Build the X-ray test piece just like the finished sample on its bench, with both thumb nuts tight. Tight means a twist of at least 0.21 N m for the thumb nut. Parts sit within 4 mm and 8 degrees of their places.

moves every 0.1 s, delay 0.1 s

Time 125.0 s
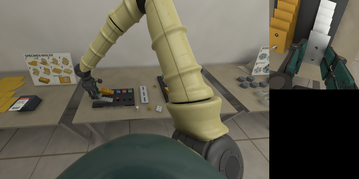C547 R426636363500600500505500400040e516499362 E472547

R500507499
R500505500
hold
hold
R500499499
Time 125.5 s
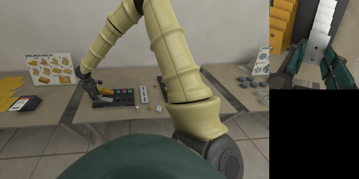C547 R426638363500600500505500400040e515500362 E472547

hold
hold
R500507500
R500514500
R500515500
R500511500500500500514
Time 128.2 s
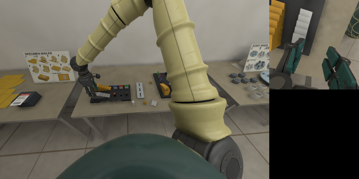C547 R426624363500600500505500400051e520494363 E472547

B456500496
B469500497
B484500498
hold
hold
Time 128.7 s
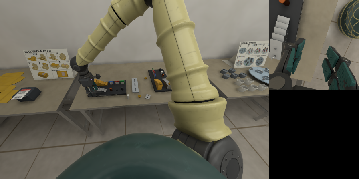C547 R426624363500600500505500400051e521494360 E472547

hold
hold
hold
hold
R510504502500500500489
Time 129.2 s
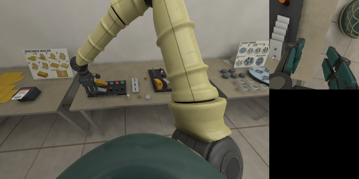C547 R426625363500600500505500400051e522494360 E472547

R524507504
R542512508
R554516512e540500508
R562518513500499500500e547502509
R564518513e548502507
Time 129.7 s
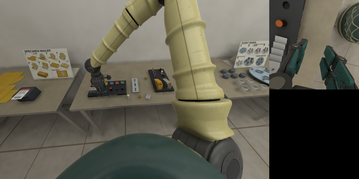C547 R446631367500600500505500400040e533493361 E472547

R564518511e548502504
R564518511500499499500e548503502
R562517511e547504501
R557516510500499499500e543505500
R542511508e532504499
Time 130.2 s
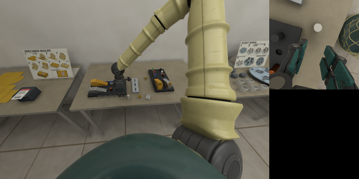C547 R483641373499600500507500400040e564496363 E472547

R526507506
R511503503
hold
hold
R500499500
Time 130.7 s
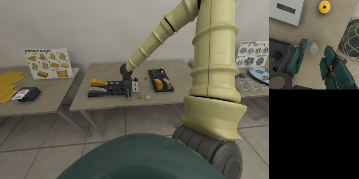C547 R490643375500600500507500400040e570497363 E472547

hold
R500499499
R500499499
R500499499
hold
hold
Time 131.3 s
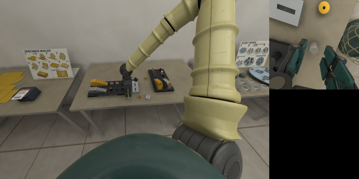C547 R490643374500600500507500400040e570496363 E472547

R499504501
R498509501
R498515501
R499519500
R500517499e491509507
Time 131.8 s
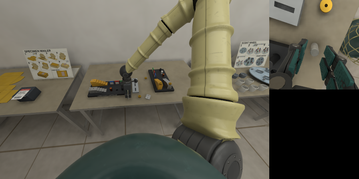C547 R489648375500600500507500400040e567498364 E472547

R500511499500500500469
hold
R499501500
hold
R499498500
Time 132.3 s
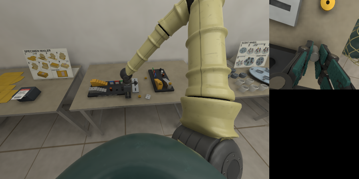C547 R489652375500600500507500400016e564500367 E472547

R499488501
R495478503
R483471511e506493495
R470470521e497498499
R459472531e486503504
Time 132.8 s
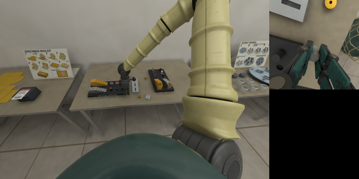C547 R483641380500600500507500400016e565498365 E472547

R454477535e478507508
R457486533e474510510
R465500526e473512510
R477518516501500501500e475515511
R487530509e480517512
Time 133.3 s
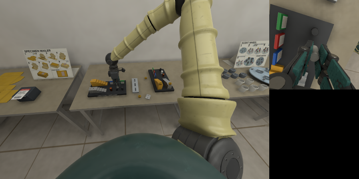C547 R463637395501600499507499400016e553504370 E472547

R495527503
R499516500
R500506499
hold
hold
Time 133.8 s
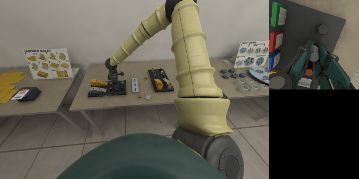C547 R462645396500600500507500400016e548508373 E472547

hold
hold
R500501498
R500503498
R500506499
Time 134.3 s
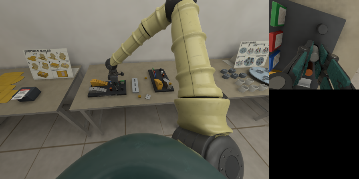C547 R462646396500600500507500400016e548508372 E472547

R500507499
R500505499
hold
R500500500
hold
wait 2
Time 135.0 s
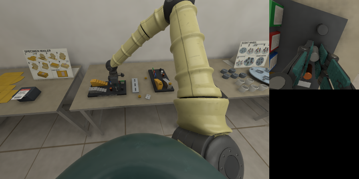C547 R462648395500600500507500400016e547509373 E472547

R500503499
R500506499500500500516
hold
hold
R500500499
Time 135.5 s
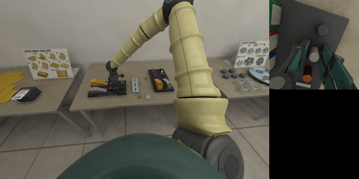C547 R462650395500600500507500400032e546509373 E472547

R500499499500500500526
R500493500
R500484500500499500500
R505476499500493500500e518492495
R514473497500486500500e530492495
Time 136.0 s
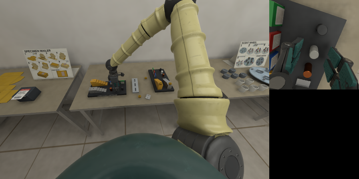C547 R462645395500600500509500400058e548508372 E472547

R532479493500479500500e544494494
R546488489500475500500e555498493
R549497488500478500500e554503494
R545503489500482500500e547505494
R544507489500482499500e543507493
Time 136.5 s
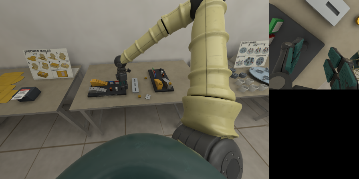C547 R484639390499600501548501412058e576506368 E472547

R545509488499480499500
R552509487499477499500
R558511486500474499500e559516486
R559512486500474500500e563518481
R557511486500477500500e561520477
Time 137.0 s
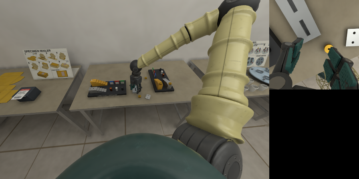C547 R509643383500600500578500437058e599512363 E472547

R553509486500481499500e557520475
R548507488500485498500e551520475
R535506491500491499500e536515480
R522505495500495499500e521509487
R510502498
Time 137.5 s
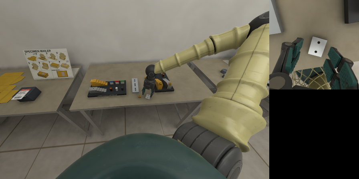C547 R534648377499600500592501462058e630523348 E472547

R502500499
hold
hold
R498511500
R497521500
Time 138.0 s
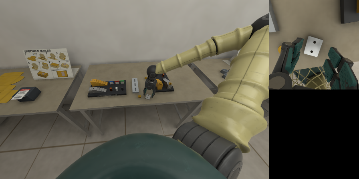C547 R534650377500600500593500462058e629523349 E472547

R497523501e492507512
R499517501500501500470e495509509
R500509500
hold
hold
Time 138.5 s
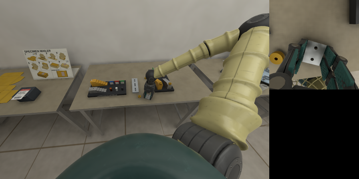C547 R534658377500600500592500461039e625526353 E472547

R499498499
R498490500500501500500
R494480500500504500500
R478470501500508500500
R461466503500512500500e469476509
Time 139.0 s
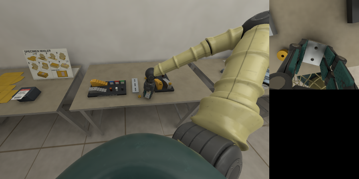C547 R532652377500600500590500457040e626524352 E472547

R446473505500513500500e452475519
R440483505500513500500e442478524
R439490505500513500500e437481524
R439493506500514501500e438486521
R438494506500516502500e439489517
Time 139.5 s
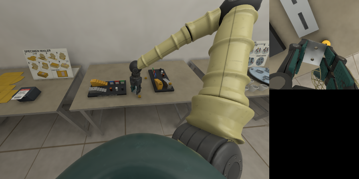C547 R503641380501600500578499437040e599511362 E472547

R436493507500517501500e438491515
R435492507500517501500
R435492508500518501500
R434492508501518501500e439496506
R433492508501517501500e441500504
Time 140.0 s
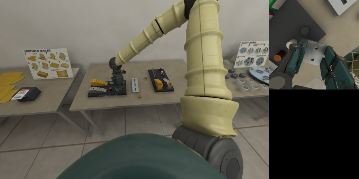C547 R469637385501600499554499416040e565505370 E472547

R434493508500517501500e441501501
R435494507500517501500e442503499
R435493507501516501500e444504497
R435493507501515501500e445507495
R437493507501513501500e447509494
